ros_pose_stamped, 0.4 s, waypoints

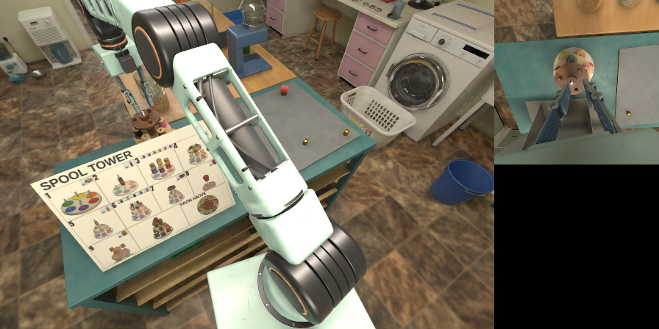R 634 254 232, 0 0 -100, 41 -91 0, 32. Base. Head -18 54. Camera -11 114 696, 56 -18 -81, -30 -95 0
pose: {position: {x: 0.6344, y: 0.2543, z: 0.2320}, orientation: {x: 0.978, y: 0.208, z: 0.002, w: 0.001}}
gripper: {position: 0.0323}
base: {forward: 0.0000, left: 0.0000, turn_left: 0.000}
head: {pan: -0.306, tilt: 0.949}

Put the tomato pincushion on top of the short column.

pose: {position: {x: 0.6787, y: 0.1013, z: 0.2188}, orientation: {x: 0.989, y: 0.130, z: 0.075, w: -0.008}}
gripper: {position: 0.0527}
base: {forward: 0.0000, left: -0.0001, turn_left: 0.000}
